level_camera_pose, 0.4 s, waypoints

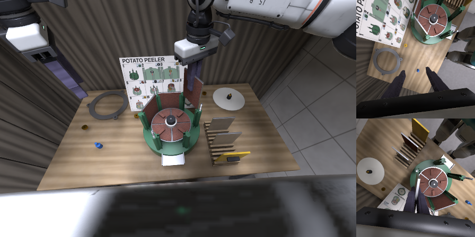R 55 314 364, 0 100 0, -83 0 -56, 7. L -312 254 294, 0 100 0, 56 0 -83, 70. Base. Head -3 56. Camera 599, 0 83 56, 100 0 0
R514578341500600500417500444007 L422564323500600500556500417070 B500500500 E500500

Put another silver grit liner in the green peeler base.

R514596341500600500417500444000
